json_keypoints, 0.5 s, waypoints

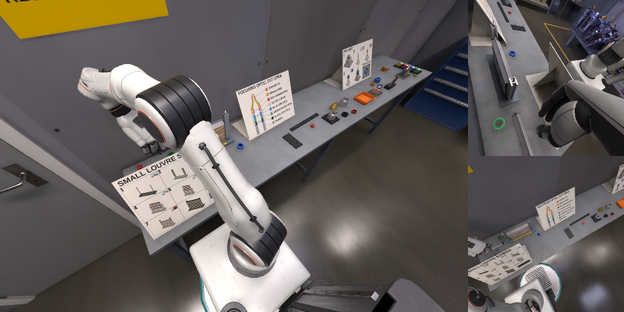R 607 130 218, 22 13 -97, -80 -55 -25, 16, tips 21 48 177, 34 85 178, 9 85 178, -14 57 94, -31 56 84. Base. Head -34 52. Camera 4 115 778, 51 -34 -79, -56 -83 0
{"arm": {"points": [581.1, 114.0, 334.1, 621.5, 140.0, 222.6, 592.8, 120.2, 213.4], "thumb": [21.1, 47.6, 176.8], "index": [33.8, 85.1, 178.1], "middle": [9.3, 84.8, 177.6], "ring": [-14.3, 56.8, 94.1], "little": [-30.6, 55.7, 84.3]}, "base": [0.0, 0.0, 0.000], "head": [-0.592, 0.907]}

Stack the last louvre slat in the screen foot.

{"arm": {"points": [588.8, 176.2, 240.1, 638.7, 179.0, 129.5, 604.1, 176.9, 119.7], "thumb": [21.1, 47.4, 176.8], "middle": [9.3, 84.7, 177.6], "ring": [-14.5, 57.5, 93.8], "little": [-29.6, 55.7, 84.0]}, "base": [0.0, 0.2, 0.000]}
